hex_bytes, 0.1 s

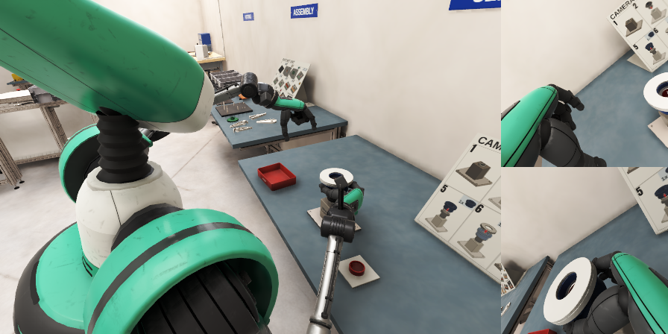R 214 461 675, -25 18 95, 97 8 24, 71, tips 19 8 124, 23 85 127, 4 103 125, -12 103 122, -28 101 104. L 132 336 811, 25 97 3, -95 25 -18, 53, tips 15 0 125, 15 -93 126, 6 -43 74, -10 -40 66, -21 -39 60. Base. Camera 596, -4 49 87, 100 8 0

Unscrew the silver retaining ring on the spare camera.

8008008008008008006B480283A7F180080080080080080080080080080080080080080080080080080072B800800800800800800800800800800800800800800800800800800
